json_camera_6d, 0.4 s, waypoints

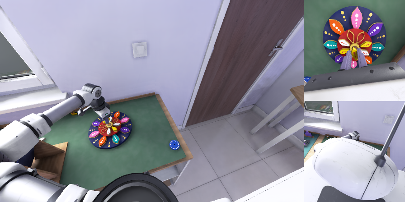R -270 114 697, 0 70 71, -75 -47 46, 19. Base. Camera 1436, 0 -71 -71
{"arm": {"position": [-0.270, 0.114, 0.697], "rotation": [-0.660, 0.536, -0.526, -0.751, -0.471, 0.463], "gripper": 0.019}, "base": [0.000, 0.000, 0.000]}

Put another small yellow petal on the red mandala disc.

{"arm": {"position": [-0.294, 0.161, 0.696], "rotation": [-0.601, 0.566, -0.565, -0.800, -0.426, 0.423], "gripper": 0.009}, "base": [0.000, 0.000, 0.000]}
